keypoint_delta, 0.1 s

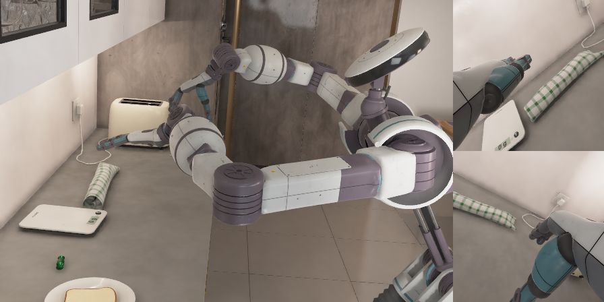R -98 482 2077, 0 100 1, -97 0 24, 119, tips 22 -14 152, 30 130 154, 5 130 155. L -246 581 1720, -26 96 14, 91 29 -30, 33, tips 72 -128 92, 37 -177 119, 6 -186 131. Camera 726, 2 28 96, 100 -7 0

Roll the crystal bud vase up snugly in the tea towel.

R500501500500499500500499500t500500500i500500500m500500500 L514492473503500495511506496t499500500i500500500m500496494
